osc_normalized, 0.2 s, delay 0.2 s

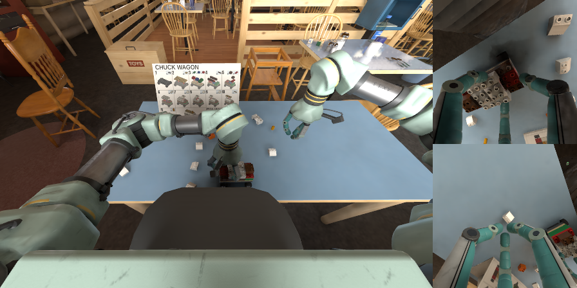R 479 -298 870, 0 0 -100, -43 90 0, 9, tips 0 -12 146, 11 6 147, -11 6 147. L 363 -42 802, 0 -4 -100, -3 100 -4, 64, tips 0 37 146, 36 -21 147, -36 -21 147. Base. Head 0 52. Camera 100 -2 1285, 62 0 -79, 0 -100 0

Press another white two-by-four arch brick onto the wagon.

[0.000, 0.000, 0.000, 0.000, 0.000, 0.000, 0.88, 0.000, 0.000, 0.000, 0.000, 0.000, 0.000, 0.000, 0.000, 0.000, -0.001, -0.003, -0.015, 0.000, 0.000, 0.000, 0.30, 0.000, 0.000, 0.000, 0.000, 0.000, 0.000, 0.000, 0.000, 0.000, 0.000, 0.000, 0.000, 0.000, 0.000]
